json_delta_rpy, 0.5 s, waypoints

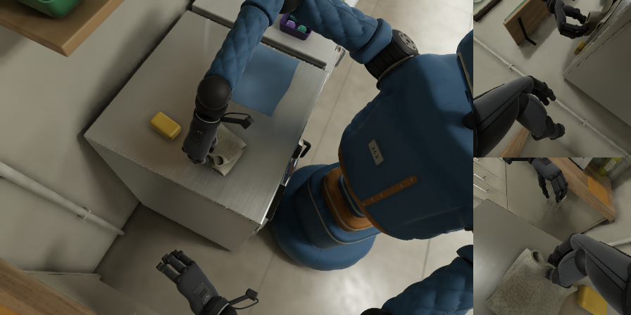R 601 -199 898, -25 -18 -95, 78 54 -31, 2, tips 16 38 123, 24 57 125, 6 55 123, -13 51 121. L 759 59 834, 47 -46 -75, -22 77 -60, 52, tips 17 -12 124, 27 -81 124, 6 -81 124, -16 -81 121. Camera 694 107 1618, -21 -34 -92, -94 32 9

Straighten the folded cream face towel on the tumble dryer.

{"right": {"position": {"x": 2.2, "y": 2.8, "z": -5.6}, "rotation": {"roll": -0.7, "pitch": 1.1, "yaw": 0.8}, "grip": 0.00, "thumb": {"thumb_x": 2.9, "thumb_y": 16.2, "thumb_z": -6.1}, "index": {"index_x": -0.9, "index_y": -10.3, "index_z": -4.0}, "middle": {"middle_x": 0.0, "middle_y": -4.0, "middle_z": -1.7}, "ring": {"ring_x": -0.1, "ring_y": 0.0, "ring_z": -0.1}}, "left": {"position": {"x": 0.0, "y": 0.1, "z": 0.0}, "thumb": {"thumb_x": 0.0, "thumb_y": 0.3, "thumb_z": 0.0}, "index": {"index_x": -0.1, "index_y": -0.2, "index_z": 0.0}, "middle": {"middle_x": 0.0, "middle_y": -0.2, "middle_z": -0.1}, "ring": {"ring_x": -0.3, "ring_y": -0.5, "ring_z": 0.0}}}
